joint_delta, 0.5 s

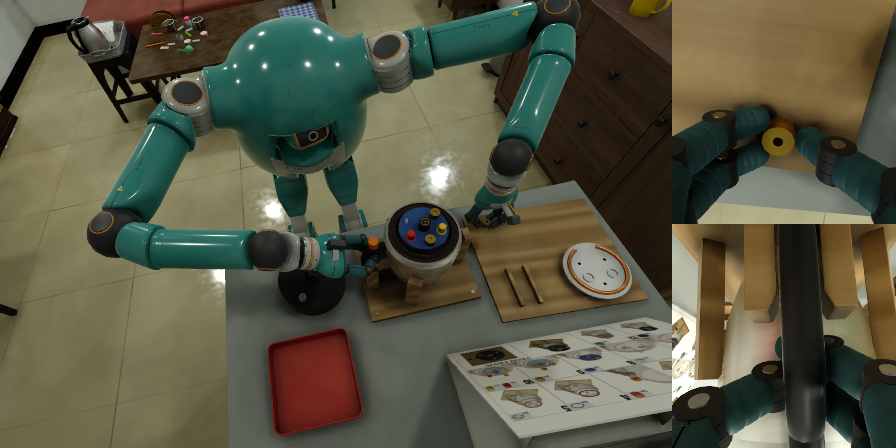R joints 101 54 -70 107 107 -34 -116, 485 98 131, 1 84 -54, -100 1 0, 0, tips 0 8 140, 12 3 143, -12 1 143. L joints 105 105 -92 123 -88 71 -48, 401 392 25, -1 5 -100, 0 -100 -5, 15, tips 0 15 145, 12 -16 147, -12 -16 147. Torso joints 375. Base. Camera 798 20 784, -54 1 -84, 19 97 -11

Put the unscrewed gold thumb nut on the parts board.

R497505503501505497495500t500526476i500480488m500479487 L507507509501511515493505t500505501i500500500m500500500 B500500500
